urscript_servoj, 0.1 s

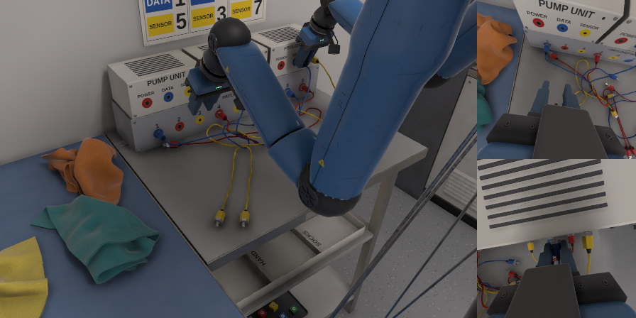R joints 1 26 84 1 -85 -1, 673 -229 149, 41 0 -91, -1 -100 0, 18. L joints -1 4 119 0 -92 0, 546 207 186, 53 -1 -85, -1 -100 0, 29. Torso joints 777. Base. Camera -162 613 629, 65 -48 -59, -58 -82 2
servoj([0.0262, 0.4482, 1.4650, 0.0109, -1.4867, -0.0186]) # right
rq_move(206) # right
servoj([-0.0203, 0.0730, 2.0792, -0.0042, -1.5972, 0.0087]) # left
rq_move(177) # left
set_torso([0.777])
set_base([0.000, 0.000, 0.0000])

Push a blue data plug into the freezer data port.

servoj([0.0269, 0.4864, 1.3991, 0.0109, -1.4429, -0.0194]) # right
rq_move(254) # right
servoj([-0.0206, 0.0797, 2.0668, -0.0044, -1.5946, 0.0088]) # left
set_base([0.000, 0.000, -0.0002])
